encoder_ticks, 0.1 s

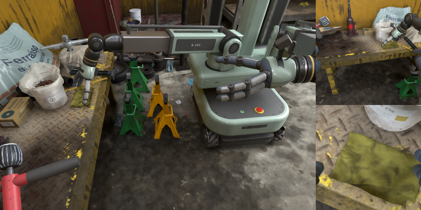R joints 78 99 180 5 -68 75, 216 -869 497, 19 -48 -86, -90 -43 5, 123, tips 0 -71 145, 12 69 147, -12 71 147. L joints -29 106 244 77 -81 19, 540 -370 760, -27 -95 -18, -96 28 0, 126, tips 0 75 145, 12 -74 147, -12 -74 147. Torso joints 106. Camera 916 -546 1024, -73 3 -68, 8 100 -4
2938,3171,180,2107,1276,2898,123,0,-71,145,12,69,147,-12,71,147,1719,3259,244,2918,1129,2260,126,0,75,145,12,-74,147,-12,-74,147,106

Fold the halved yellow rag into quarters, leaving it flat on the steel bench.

2931,3180,180,2072,1255,3018,123,0,-70,146,12,68,147,-12,70,147,1719,3258,244,2918,1129,2260,126,0,75,145,12,-74,147,-12,-74,147,106
